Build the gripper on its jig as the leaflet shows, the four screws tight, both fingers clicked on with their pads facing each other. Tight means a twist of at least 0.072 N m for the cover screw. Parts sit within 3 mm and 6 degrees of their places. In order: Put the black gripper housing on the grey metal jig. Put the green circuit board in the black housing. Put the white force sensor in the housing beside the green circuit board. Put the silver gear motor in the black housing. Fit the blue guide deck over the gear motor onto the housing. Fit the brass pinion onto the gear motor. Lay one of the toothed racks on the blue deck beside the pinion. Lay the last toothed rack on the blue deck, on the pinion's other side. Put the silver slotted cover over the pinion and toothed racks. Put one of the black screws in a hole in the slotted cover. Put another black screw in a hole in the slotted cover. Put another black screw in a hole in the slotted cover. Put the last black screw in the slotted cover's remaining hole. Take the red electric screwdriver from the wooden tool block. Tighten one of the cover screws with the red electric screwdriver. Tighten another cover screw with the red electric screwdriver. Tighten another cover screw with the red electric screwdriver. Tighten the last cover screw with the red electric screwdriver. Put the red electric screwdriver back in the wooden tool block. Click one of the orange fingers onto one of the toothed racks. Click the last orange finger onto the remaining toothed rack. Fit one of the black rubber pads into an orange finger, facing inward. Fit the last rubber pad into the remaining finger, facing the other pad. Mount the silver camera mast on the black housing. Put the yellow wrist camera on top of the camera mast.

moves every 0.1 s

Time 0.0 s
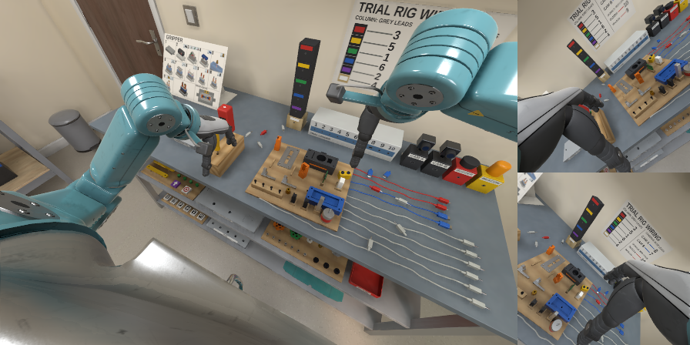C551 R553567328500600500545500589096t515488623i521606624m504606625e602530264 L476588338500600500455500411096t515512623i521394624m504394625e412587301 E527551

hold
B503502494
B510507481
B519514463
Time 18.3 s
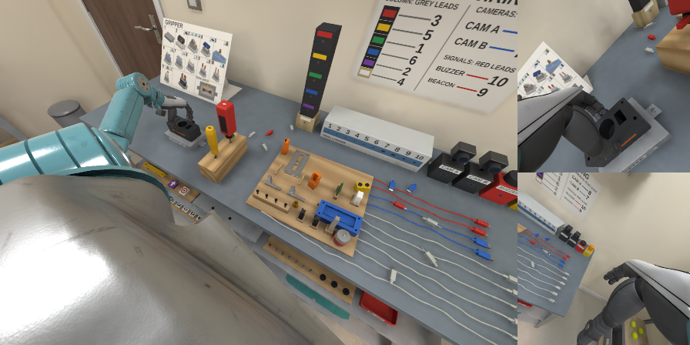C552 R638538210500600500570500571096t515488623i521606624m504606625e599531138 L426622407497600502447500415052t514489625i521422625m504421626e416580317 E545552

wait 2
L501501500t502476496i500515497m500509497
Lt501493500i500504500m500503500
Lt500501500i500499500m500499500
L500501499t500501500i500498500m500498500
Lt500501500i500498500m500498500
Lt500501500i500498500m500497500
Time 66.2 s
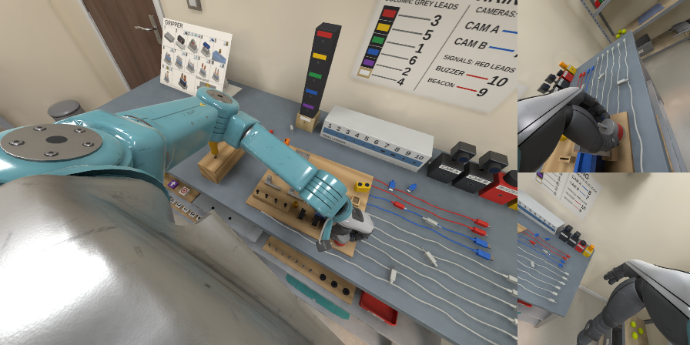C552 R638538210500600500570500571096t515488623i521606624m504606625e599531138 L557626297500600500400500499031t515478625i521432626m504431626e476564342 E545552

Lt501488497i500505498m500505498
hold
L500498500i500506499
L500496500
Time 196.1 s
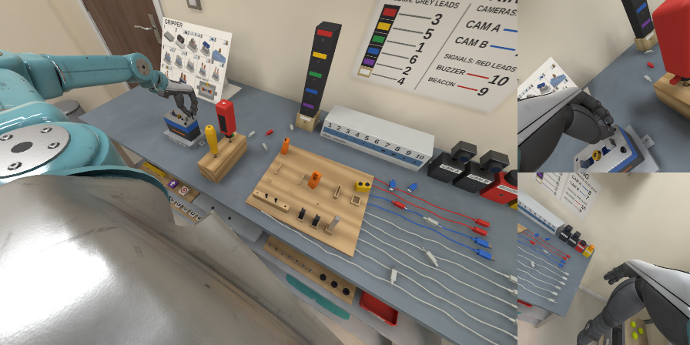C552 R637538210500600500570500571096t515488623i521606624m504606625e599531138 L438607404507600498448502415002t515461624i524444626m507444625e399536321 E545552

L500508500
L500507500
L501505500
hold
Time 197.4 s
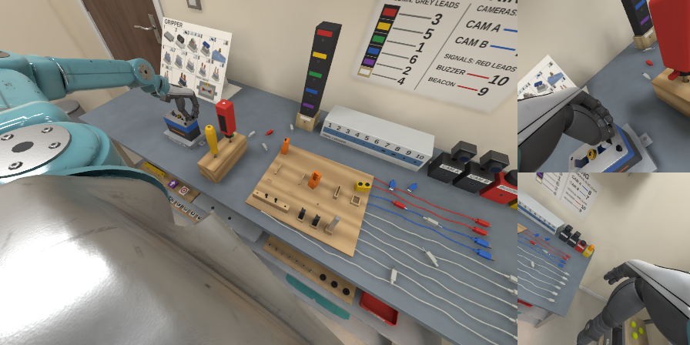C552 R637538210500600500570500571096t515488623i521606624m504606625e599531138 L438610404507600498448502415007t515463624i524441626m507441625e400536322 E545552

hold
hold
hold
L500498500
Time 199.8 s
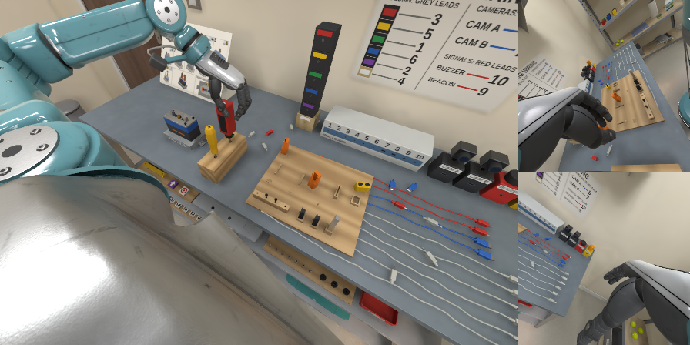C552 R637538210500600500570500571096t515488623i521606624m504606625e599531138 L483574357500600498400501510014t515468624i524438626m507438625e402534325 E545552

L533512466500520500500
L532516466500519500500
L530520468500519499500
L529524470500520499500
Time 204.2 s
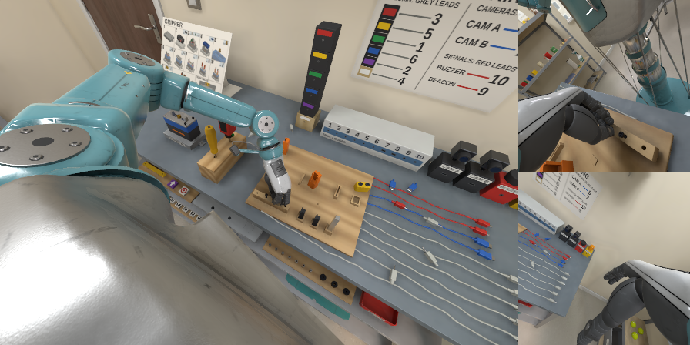C552 R637537210500600500570500571096t515488623i521606624m504606625e599531138 L513626326500600500449500586002t515461624i524446625m507443625e440548346 E545552

L500498500
L500497500
L500495500
L500493500
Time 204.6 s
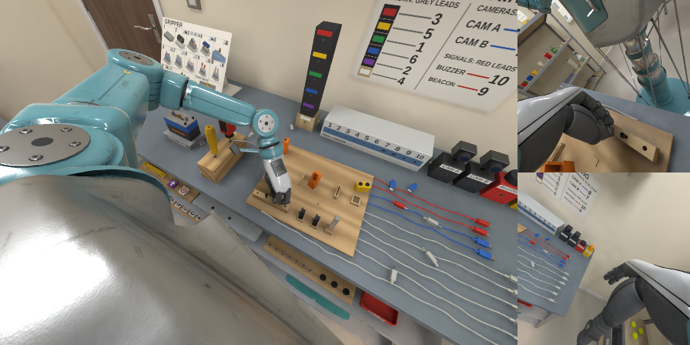C552 R637537210500600500570500571096t515488623i521606624m504606625e599531138 L513624326500600500449500586002t515461624i524446625m507443625e439547346 E545552

L500492500
L500491500
L500489500
L500487500
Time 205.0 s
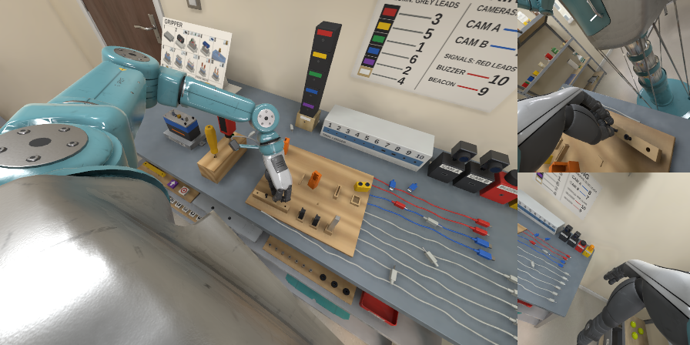C552 R637537210500600500570500571096t515488623i521606624m504606625e599531138 L513620326500600500449500586002t515461624i524446625m507443625e438546346 E545552

L499482501
L499476501500499500500
L498468502500494500500
L497460503500489501500
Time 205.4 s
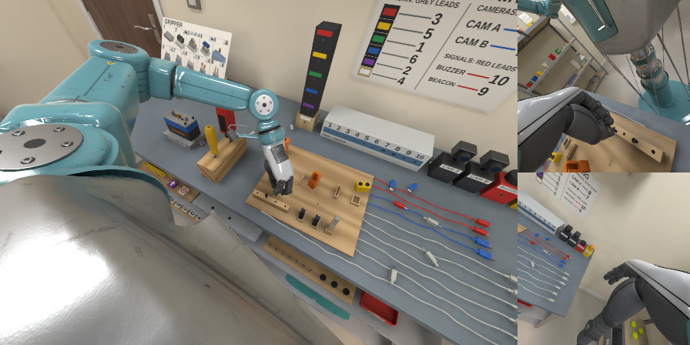C552 R637537210500600500570500571096t515488623i521606624m504606625e599531138 L512610327500600500446500584002t515461624i524446625m507443625e434542346 E545552

L494453507500485501500
L490450510500482501500
L485451514500481501500
L481454517500482501500
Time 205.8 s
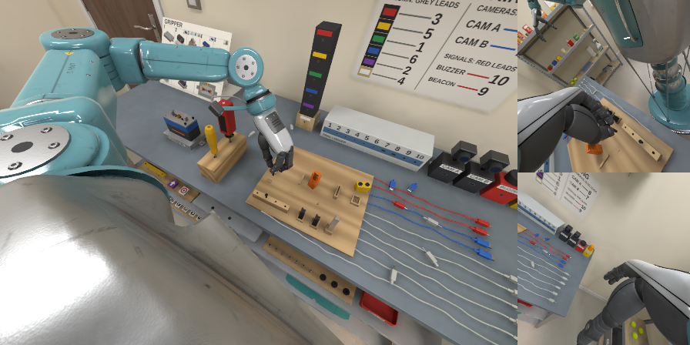C552 R637537210500600500570500571096t515488623i521606624m504606625e599531138 L509592330499600500429499571002t515461624i524446625m507443625e423536341 E545552

L477458522499482501500
L474462526499481502500
L470468530500481502500
L467474532500482501500
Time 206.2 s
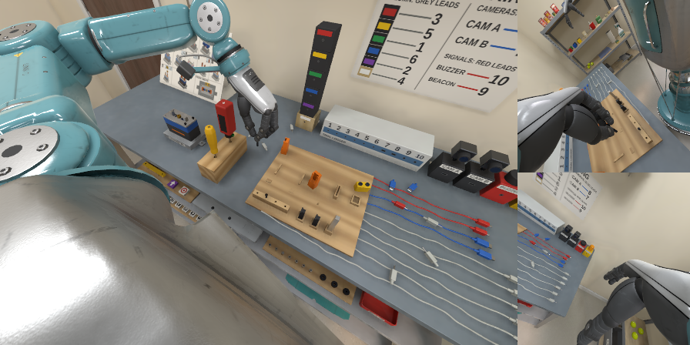C552 R637537210500600500570500571096t515488623i521606624m504606625e599531138 L497573341497600499411497546002t515461624i524446625m507443625e412533334 E545552

L464479534499482501500
L463484536499481502500
L462489537500481502500
L462492537500482502500e487504488
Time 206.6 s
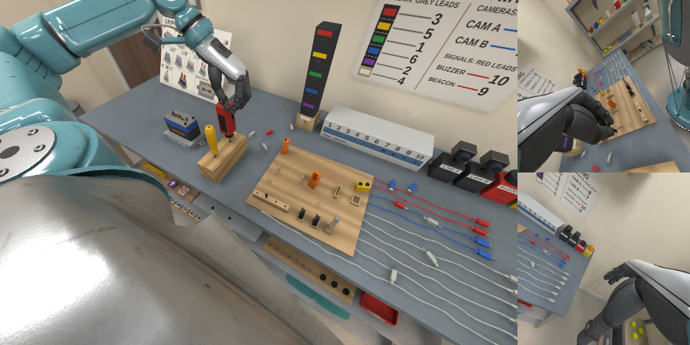C552 R637537210500600500570500571096t515488623i521606624m504606625e599531138 L481566356496600497402496520002t515461624i524446625m507443625e404533326 E545552

L462495537500482502500e490504490
L462497538500481501500e492503492
L461499538500481501500e493502493
L460502538500482502500e497502496
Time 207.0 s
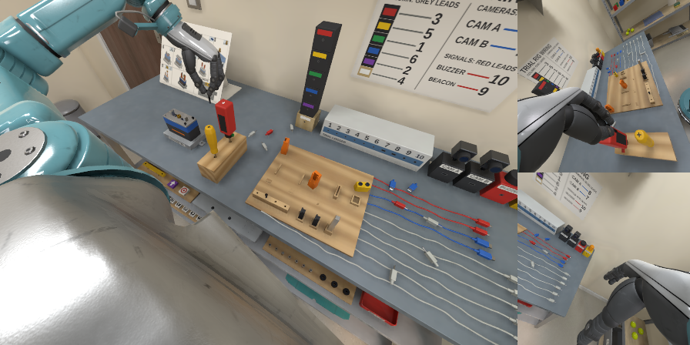C552 R637537210500600500570500571096t515488623i521606624m504606625e599531138 L467565370496600495400495496002t515461624i524446625m507443625e400535323 E545552

L461503537499482502500
L462504538499481501500
L462506538500481501500
L462509537500482502500
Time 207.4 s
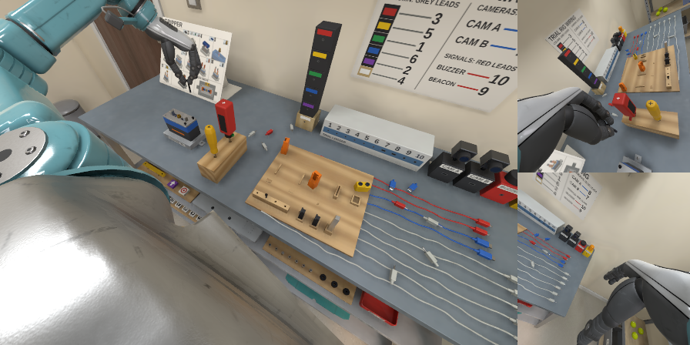C552 R637537210500600500570500571096t515488623i521606624m504606625e599531138 L448566388496600492406494466002t515461624i524446625m507443625e400534323 E545552

L462512537500482502500
L463516537500481501500
L465521535500481501500
L466525533500482501500
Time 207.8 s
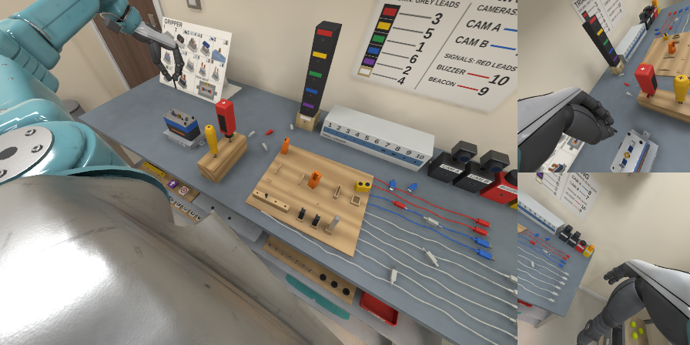C552 R637537210500600500570500571096t515488623i521606624m504606625e599531138 L434572401498599490417492445002t515461624i524446625m507443625e404534327 E545552

L470531530500482501500
L475536526500482501500
L482537519500484501500
L488535513500487501500
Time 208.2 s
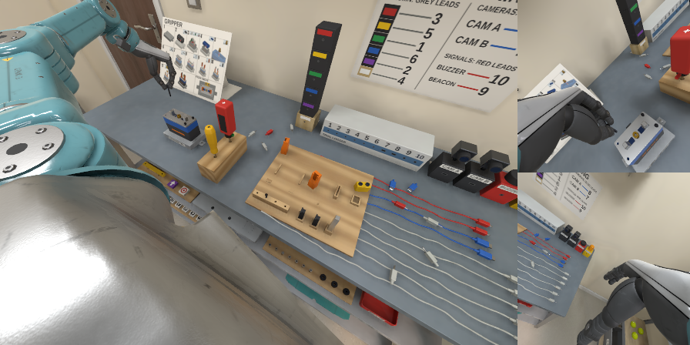C552 R637537210500600500570500571096t515488623i521606624m504606625e599531138 L422585412500599488434491425002t515461624i524446625m507443625e409535332 E545552

L493531508500489501500
L497526505500491501500
L498519502500495500500
L499513501500498500500
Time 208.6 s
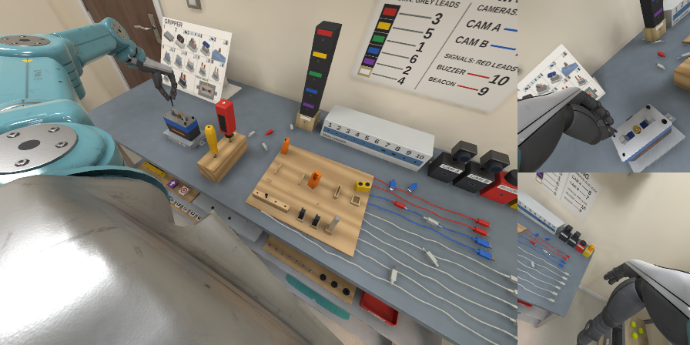C552 R637537210500600500570500571096t515488623i521606624m504606625e599531138 L419598415501599487447490416002t515461624i524446625m507443625e411536333 E545552

L500507501
hold
L500501500
hold
hold
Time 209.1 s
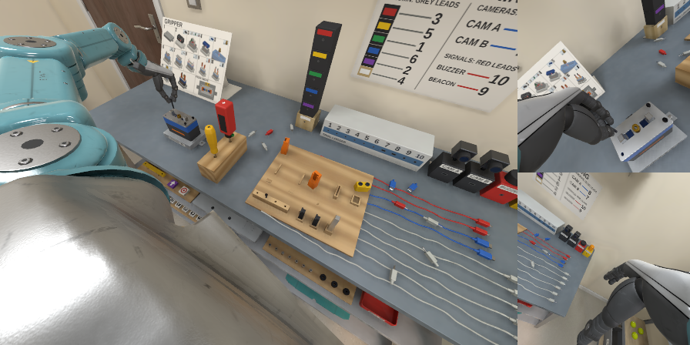C552 R637537210500600500570500571096t515488623i521606624m504606625e599531138 L419600415501599487447490416002t515461624i524446625m507443625e411537334 E545552

hold
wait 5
L496504503498499499500
L492506506497499498500
L493507506497499498500
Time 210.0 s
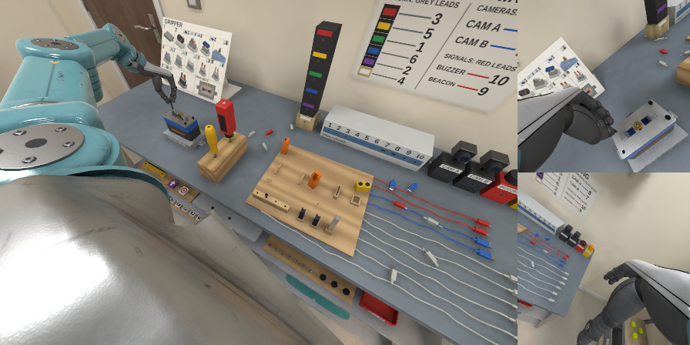C552 R637537210500600500570500571096t515488623i521606624m504606625e599531138 L417601416503599485448488416002t515461624i524446625m507443625e416539337 E545552

L497504505e540517521
L499500503500500499500e532512514
L500501500500500500500e513505504
Le501500500
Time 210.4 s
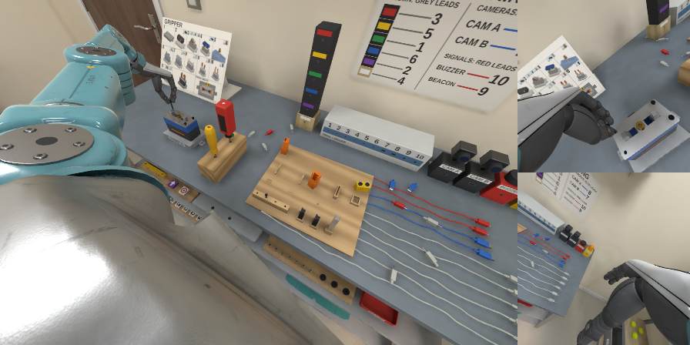C552 R637538210500600500570500571096t515488623i521606624m504606625e599531138 L416602418504599484448489416002t515461624i524446625m507443625e427544343 E545552

hold
hold
hold
L499496500500499500500e482492492
L500493497500497500500
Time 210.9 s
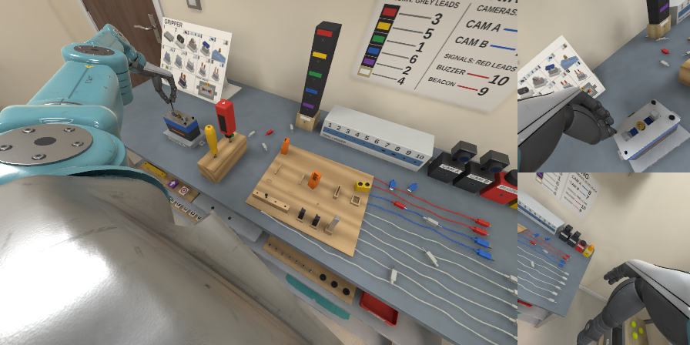C552 R637537210500600500570500571096t515488623i521606624m504606625e599531138 L416601418504599484448488415002t515461624i524446625m507443625e425542341 E545552

L500494495499491500500
L500496497499485500500
L501498499499483499500
L501498500500483499500
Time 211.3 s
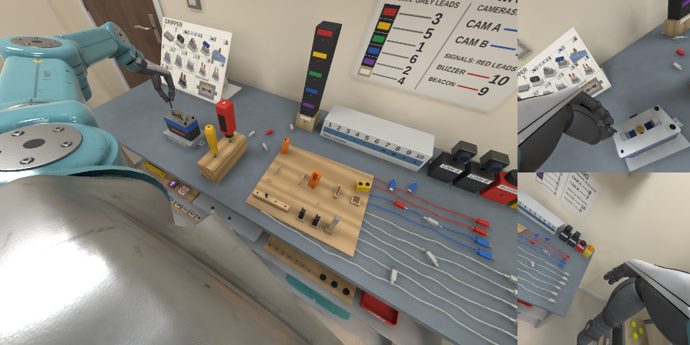C552 R637537210500600500570500571096t515488623i521606624m504606625e599531138 L417600416507598483464487408002t515461624i524446625m507443625e412537334 E545552

L500497500500482499500
L499497499499482499500
L499498499499482499500
L499499499499483500500
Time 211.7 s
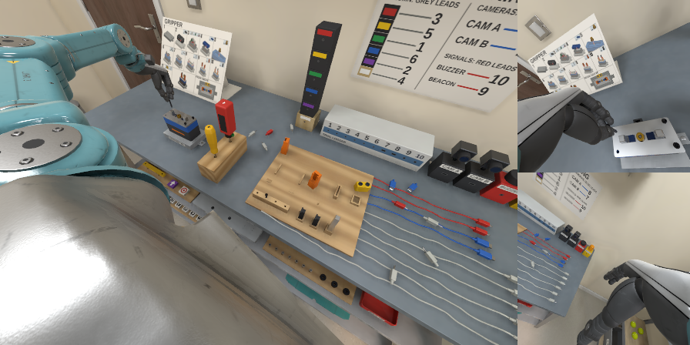C552 R637537210500600500570500571096t515488623i521606624m504606625e599531138 L417599416512598485489486402002t515461624i524446625m507443625e407535330 E545552

L499498499499483500500
L499498498499482499500
L498499498499482499500
L498500499499482499500
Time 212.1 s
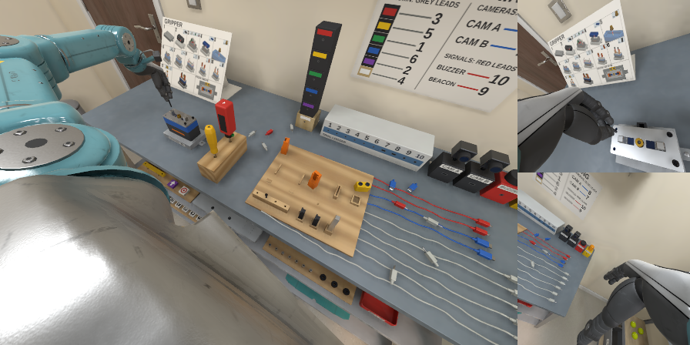C552 R637537210500600500570500571096t515488623i521606624m504606625e599531138 L416598416516598487511485402002t515461624i524446625m507443625e404534327 E545552

L498500499499482499500
L497500499499483499500
L497500499499483499500
L497501499499482499500
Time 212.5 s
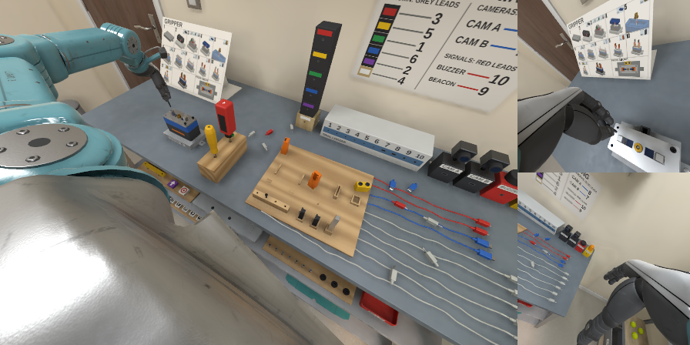C552 R637537210500600500570500571096t515488623i521606624m504606625e599531138 L415598415521597490539483409002t515461624i524446625m507443625e404534327 E545552

L498501500499482499500
L498501500499483499500
L498501499499483499500
L498502499500482499500
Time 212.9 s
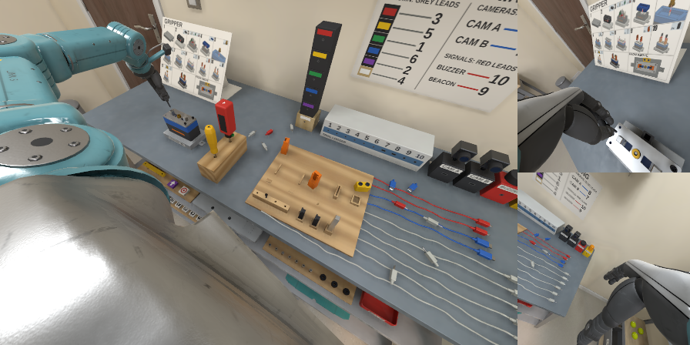C552 R637537210500600500570500571096t515488623i521606624m504606625e599531138 L414598415524597495560481423002t515461624i524446625m507443625e404534327 E545552

L499502499500482499500
L499501499500483499500
L499501500500483499500
L499502500500484499500
